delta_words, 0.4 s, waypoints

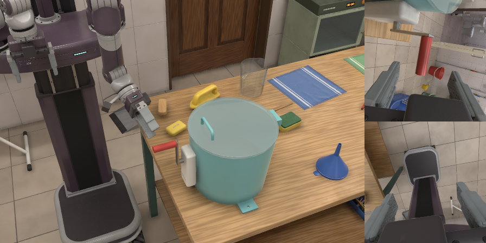R -438 650 971, 0 100 0, -93 0 -36, 94. L -106 823 907, 54 54 -65, 20 -83 -52, 76. Camera 1896, -1 66 75, 100 1 0

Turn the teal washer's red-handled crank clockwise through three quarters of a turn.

R right 0 L right 34 down 44 near 46 close 26
